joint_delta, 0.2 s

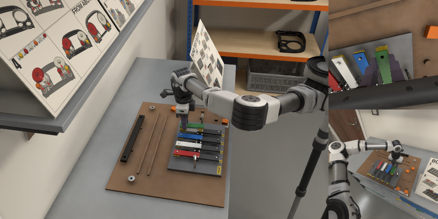R joints -51 102 99 107 78 81 -54, 708 -18 62, -7 0 -100, 0 -100 0, 24. Torso joints 653. Base. Camera 573 1006 915, 17 -78 -60, -98 -20 -2

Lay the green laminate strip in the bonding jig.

R502497504498504498503491 B500500500
